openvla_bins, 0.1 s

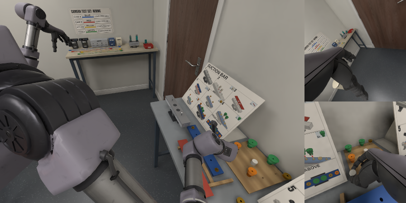R 333 209 667, 16 22 96, 92 31 -23, 6, tips 14 32 124, 22 62 125, 5 44 64, -12 42 57, -28 39 52. L -557 -338 873, -1 79 62, -35 58 -74, 96, tips 15 12 123, 26 -105 124, 5 -106 125, -16 -106 122, -40 -102 103. Base. Camera 623, 1 -79 -62

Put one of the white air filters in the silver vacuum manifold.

117 120 126 127 119 118 0 128 128 128 128 128 128 128 129 128 128 129 127 128 128 128 128 128 128 128 128 128 255 128 128 128 128 128 128 128 128 128 128 128 128 128 128 128 128 128 128
